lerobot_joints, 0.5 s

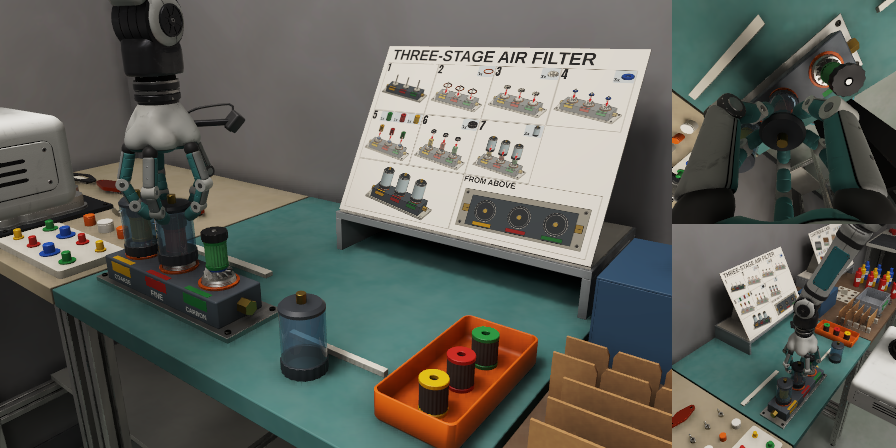R joints -13 17 141 0 23 -164, 381 77 139, 0 0 -100, -100 6 0, 47, tips 0 -34 146, 30 -10 145, 18 25 145, -18 25 146, -31 -11 146. Torso joints 805. Base. Camera -79 -615 391, 72 61 -33, 64 -77 -3
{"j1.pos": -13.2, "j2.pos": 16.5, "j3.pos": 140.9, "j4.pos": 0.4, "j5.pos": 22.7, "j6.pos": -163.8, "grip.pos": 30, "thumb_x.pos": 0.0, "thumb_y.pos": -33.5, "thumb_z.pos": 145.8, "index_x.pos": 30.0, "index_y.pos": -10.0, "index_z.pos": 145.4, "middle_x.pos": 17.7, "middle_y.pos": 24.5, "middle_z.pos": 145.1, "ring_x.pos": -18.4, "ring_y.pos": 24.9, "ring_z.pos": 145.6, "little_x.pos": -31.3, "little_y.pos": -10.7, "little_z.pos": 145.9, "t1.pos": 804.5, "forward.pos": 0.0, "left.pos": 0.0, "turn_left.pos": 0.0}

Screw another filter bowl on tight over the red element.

{"j1.pos": -13.2, "j2.pos": 17.2, "j3.pos": 140.8, "j4.pos": 0.3, "j5.pos": 22.1, "j6.pos": -161.5, "grip.pos": 20, "thumb_x.pos": 0.0, "thumb_y.pos": -17.8, "thumb_z.pos": 138.9, "index_x.pos": 10.0, "index_y.pos": -8.0, "index_z.pos": 136.4, "middle_x.pos": 10.7, "middle_y.pos": 13.5, "middle_z.pos": 140.1, "ring_x.pos": -9.7, "ring_y.pos": 7.5, "ring_z.pos": 137.1, "little_x.pos": -8.3, "little_y.pos": -8.7, "little_z.pos": 134.9, "t1.pos": 804.5, "forward.pos": 0.1, "left.pos": 0.0, "turn_left.pos": 0.0}
